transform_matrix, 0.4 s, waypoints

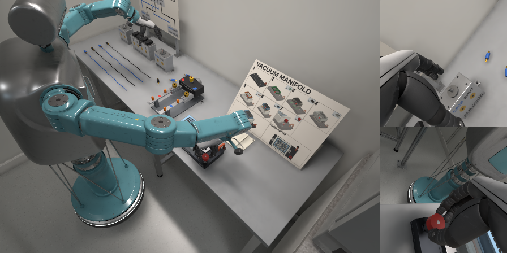R 488 -420 867, 0 1 -100, -86 50 0, 24, tips 15 27 125, 21 67 126, 4 65 125. L 530 281 1013, 0 0 -100, -100 0 0, 96, tips 15 12 123, 21 -106 124, 4 -106 125. Base. Camera 217 -833 1636, 28 58 -77, 89 -45 -1
right matrix: -0.503 -0.864 0.001 0.488 -0.864 0.503 0.011 -0.420 -0.010 0.005 -1.000 0.867; gripper: 0.024; thumb: 0.015 0.027 0.125; index: 0.021 0.067 0.126; middle: 0.004 0.065 0.125
left matrix: 0.001 -1.000 0.000 0.530 -1.000 -0.001 0.001 0.281 -0.001 0.000 -1.000 1.013; gripper: 0.096; thumb: 0.015 0.012 0.123; index: 0.021 -0.106 0.124; middle: 0.004 -0.106 0.125
base: 0.000 0.000 0.000

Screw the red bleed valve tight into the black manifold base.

right matrix: -0.482 -0.876 -0.001 0.487 -0.876 0.482 0.000 -0.419 0.001 0.001 -1.000 0.864; gripper: 0.008; thumb: 0.016 0.045 0.119; index: 0.020 0.056 0.122; middle: 0.004 0.061 0.123
left matrix: 0.001 -1.000 0.000 0.530 -1.000 -0.001 0.000 0.280 0.000 0.000 -1.000 1.013
